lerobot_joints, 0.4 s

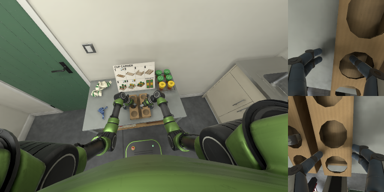R joints -7 3 85 49 -85 91, 469 -66 834, -1 16 -99, 4 -99 -16, 70, tips 0 -42 144, 12 46 145, -12 46 145. L joints -10 8 75 35 -78 96, 505 96 801, 0 8 -100, 4 -100 -8, 68, tips 0 43 144, 12 -43 145, -12 -42 145. Torso joints 727. Base. Head -6 60. Camera 97 -9 1716, 50 -5 -87, -10 -99 0
{"right_j1.pos": -7.3, "right_j2.pos": 2.9, "right_j3.pos": 84.5, "right_j4.pos": 49.2, "right_j5.pos": -84.7, "right_j6.pos": 91.1, "right_grip.pos": 56, "right_thumb_x.pos": 0.0, "right_thumb_y.pos": -41.8, "right_thumb_z.pos": 143.8, "right_index_x.pos": 11.5, "right_index_y.pos": 45.8, "right_index_z.pos": 145.2, "right_middle_x.pos": -11.5, "right_middle_y.pos": 45.7, "right_middle_z.pos": 145.2, "left_j1.pos": -9.6, "left_j2.pos": 8.4, "left_j3.pos": 75.4, "left_j4.pos": 35.3, "left_j5.pos": -77.9, "left_j6.pos": 96.3, "left_grip.pos": 54, "left_thumb_x.pos": 0.0, "left_thumb_y.pos": 42.5, "left_thumb_z.pos": 143.8, "left_index_x.pos": 11.5, "left_index_y.pos": -42.5, "left_index_z.pos": 145.3, "left_middle_x.pos": -11.5, "left_middle_y.pos": -42.5, "left_middle_z.pos": 145.3, "t1.pos": 727.2, "forward.pos": 0.0, "left.pos": 0.0, "turn_left.pos": 0.0, "pan.pos": -5.9, "tilt.pos": 59.9}

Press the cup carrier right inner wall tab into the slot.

{"right_j1.pos": -7.5, "right_j2.pos": 3.0, "right_j3.pos": 84.3, "right_j4.pos": 49.3, "right_j5.pos": -84.7, "right_j6.pos": 91.1, "right_grip.pos": 44, "right_thumb_x.pos": 0.0, "right_thumb_y.pos": -22.8, "right_thumb_z.pos": 140.8, "right_index_x.pos": 11.5, "right_index_y.pos": 21.8, "right_index_z.pos": 142.2, "right_middle_x.pos": -11.5, "right_middle_y.pos": 23.7, "right_middle_z.pos": 143.2, "left_j1.pos": -10.1, "left_j2.pos": 8.7, "left_j3.pos": 74.0, "left_j4.pos": 33.2, "left_j5.pos": -77.0, "left_j6.pos": 96.9, "left_grip.pos": 50, "left_thumb_x.pos": 0.0, "left_thumb_y.pos": 38.2, "left_thumb_z.pos": 144.7, "left_index_x.pos": 11.5, "left_index_y.pos": -42.3, "left_index_z.pos": 145.3, "left_middle_x.pos": -11.5, "left_middle_y.pos": -42.8, "left_middle_z.pos": 145.3, "t1.pos": 726.4, "forward.pos": 0.0, "left.pos": 0.0, "turn_left.pos": 0.0, "pan.pos": -6.1, "tilt.pos": 59.8}
